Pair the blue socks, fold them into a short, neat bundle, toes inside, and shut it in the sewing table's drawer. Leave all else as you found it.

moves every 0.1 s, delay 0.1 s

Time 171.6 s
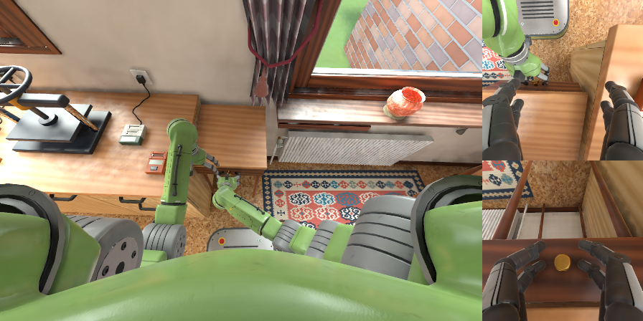C563 R484723336502574567400500503049t518467647i518532647m482533646r482464647e539644253 L456672326500600499400500503126t518574647i518426646m482426646r482574647e452623251

hold
Rr500501500
R501500498t500495500i500506500m500505500r500495500
R501499496t500489500i500511500m500511500r500490500
R500499493t500485500i500516500m500516500r500485500
R500499491t500483500i500518500m500518500r500482500
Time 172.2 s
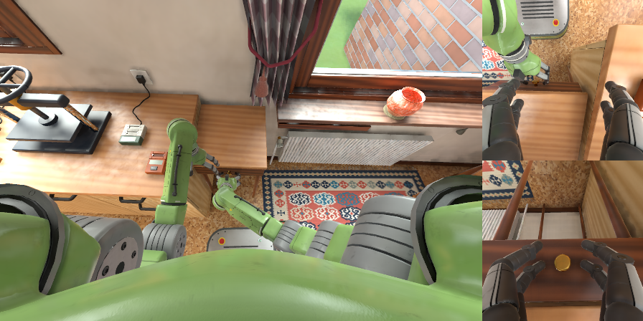C563 R484722335502574567400500503064t518460647i518540647m482540647r482461647e540644252 L456672326500600499400500503126t518574647i518426646m482426646r482574647e452623251

R500499489t500483500i500518500m500518500r500482500
R500498486t500483500i500518500m500518500r500482500
R500498484t500482499i500518499m500518500r500482500
R500498481t500487499i500515499m500514499r500485499
R500497480t500492499
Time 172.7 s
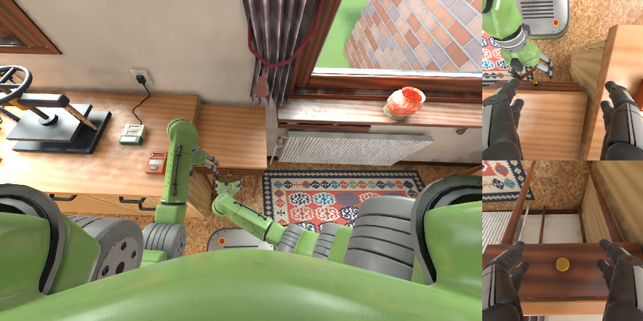C563 R484722328502574567400500503121t518431647i518568647m482569647r482431647e543644250 L456672326500600499400500503126t518574647i518426646m482426646r482574647e452623251

R500496480t500497500i500503500m500503500r500497500
R499495480
R500495480
R500494481
R500494482
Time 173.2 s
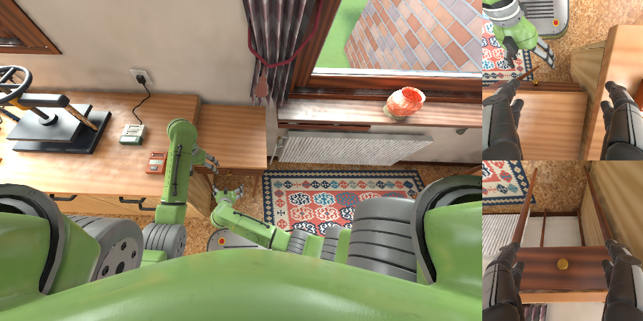C563 R484720317502574567400500502126t518426647i518574647m482574646r482426647e548645246 L456672326500600499400500503126t518574647i518426646m482426646r482574647e452623251

R500493483
R500493485
R500494487
R500495489
R500496492
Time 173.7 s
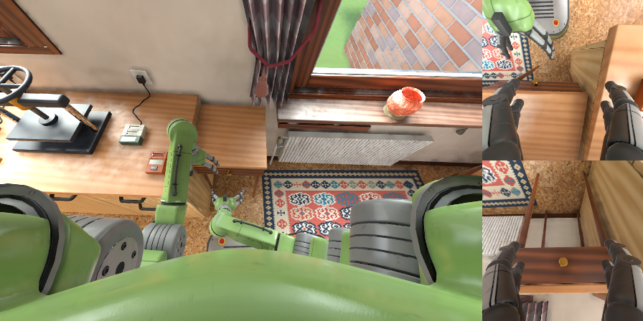C563 R484716309502574567400500502126t518426647i518574647m482574647r482426647e552644245 L456671326500600499400500503126t518574647i518426646m482426646r482574647e452623251

R500497494
R500498496
hold
hold
hold
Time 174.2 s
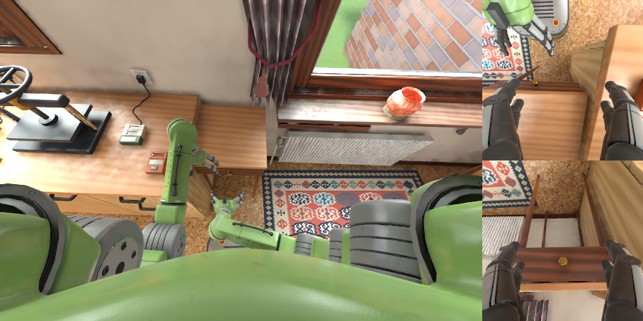C563 R484715307502574567400500502126t518426647i518574647m482574647r482426647e553644245 L456671326500600499400500503126t518574647i518426646m482426646r482574647e452623251

hold
R500499499
hold
hold
hold
